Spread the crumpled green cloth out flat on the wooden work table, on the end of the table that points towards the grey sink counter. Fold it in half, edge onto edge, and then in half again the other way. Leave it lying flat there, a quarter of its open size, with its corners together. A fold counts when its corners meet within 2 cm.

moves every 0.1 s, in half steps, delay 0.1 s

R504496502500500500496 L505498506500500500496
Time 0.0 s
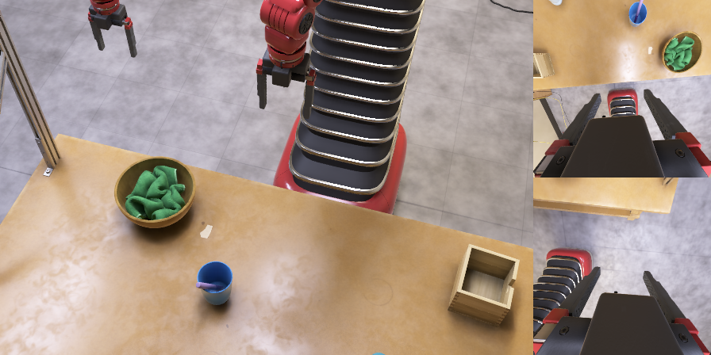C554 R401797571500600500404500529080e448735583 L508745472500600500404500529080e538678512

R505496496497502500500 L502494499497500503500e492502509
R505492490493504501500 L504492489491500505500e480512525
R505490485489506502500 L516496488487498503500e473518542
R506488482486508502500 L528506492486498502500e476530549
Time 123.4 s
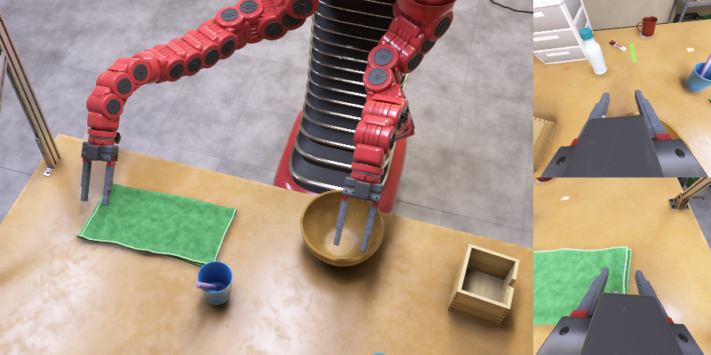C554 R391840481487567427405512528049e433803568 L546808429479559422403500526047e576802513

L637480445497482500500e552488471
L637480445497482500500
L637480445496482501500
R504496502 L636482446496482501500
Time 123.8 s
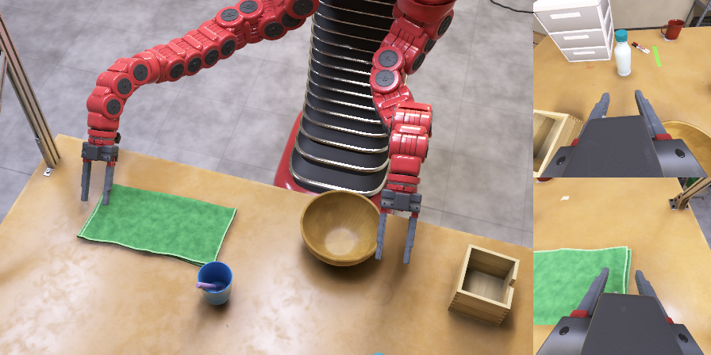C554 R391840481487567427405512528049e433803568 L565806420486559420402500517047e585800508

L637482445496482501500
L630480449497482500500
R501496502 L596488465
L555490481497492500500
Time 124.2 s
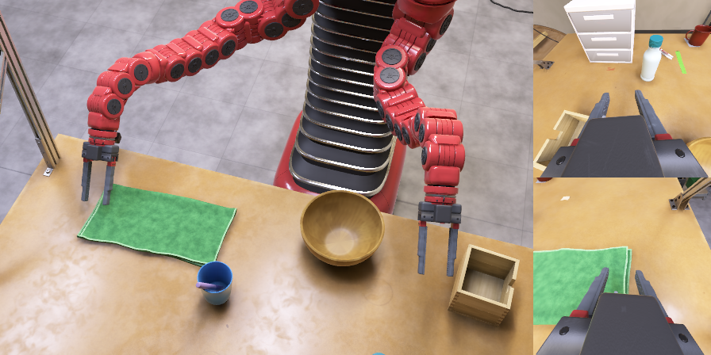C554 R391839481487567427405512528049e433803568 L588803410494558419400500507047e591796504

hold
hold
hold
R503514500
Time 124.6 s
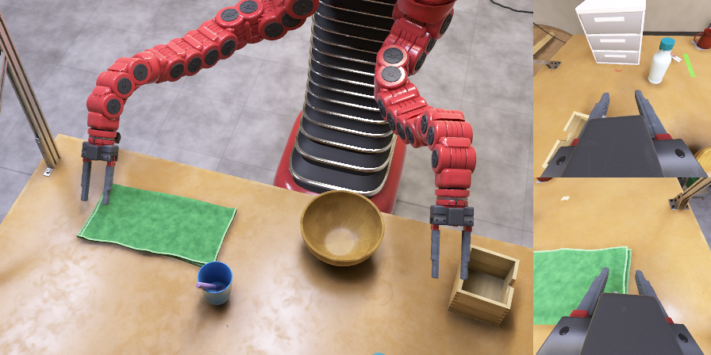C554 R391839481487567427405512528049e433803568 L592802409496557418400500505047e593794503

R503532500
R503548500
R503548500
R503534503
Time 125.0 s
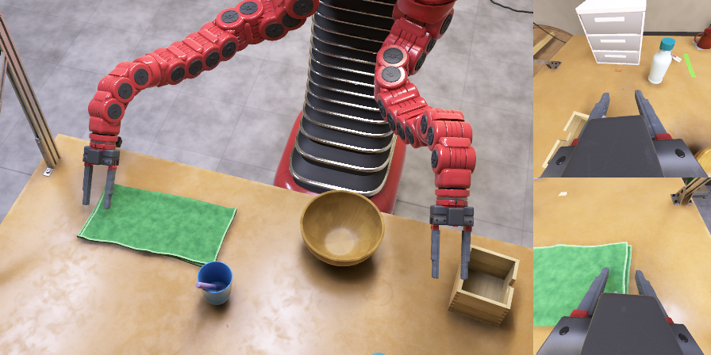C554 R391845480487567427405512528049e433806568 L593802409496557418400500505047e593794503

hold
R503506503
R504500502500500500491
hold
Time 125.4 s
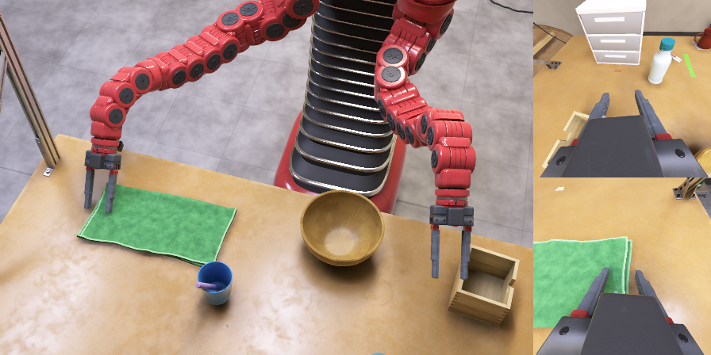C554 R391848481487566426405512528049e434809568 L592802409496557418400500505047e593794503

hold
R501498502
R501498502500500500490
R501498502500500500490
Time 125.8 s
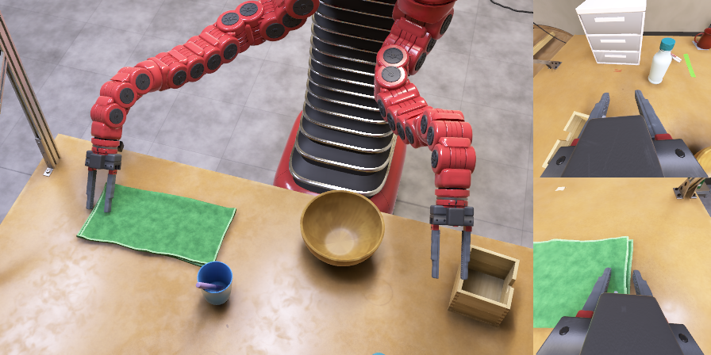C554 R391848481487566426405512528033e434809567 L593802409496557418400500505047e593794503

hold
hold
R501498502501500502492
hold
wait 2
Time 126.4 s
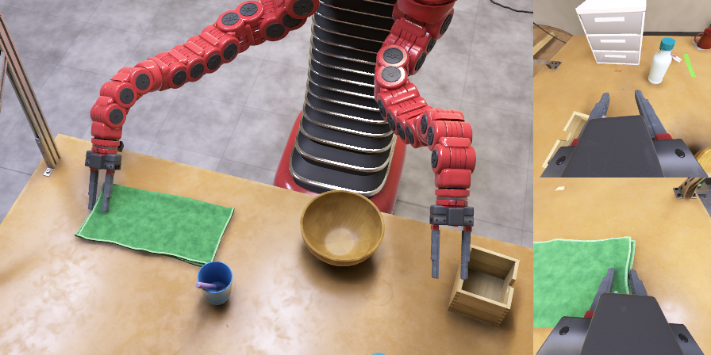C554 R391848481487567426405512528028e434809567 L593802409496557418400500505047e593794503

R501498502500500500492
R501496502
R501496502500500500493
hold
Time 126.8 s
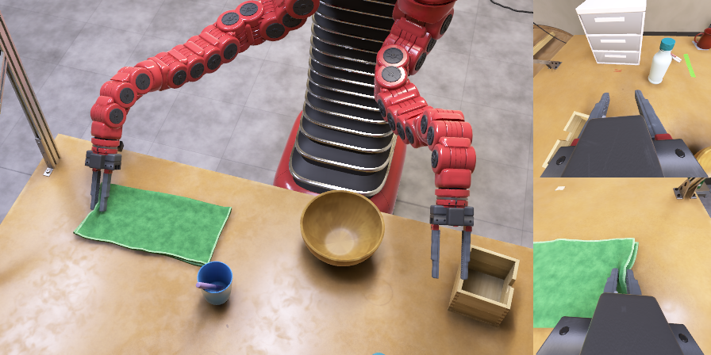C554 R391848481487567427405512528015e434809567 L593802409496557418400500505047e593794503

R501496502500500500495
R501496502500500500495
R503494500501500502500e502486499
R509486498503500510500
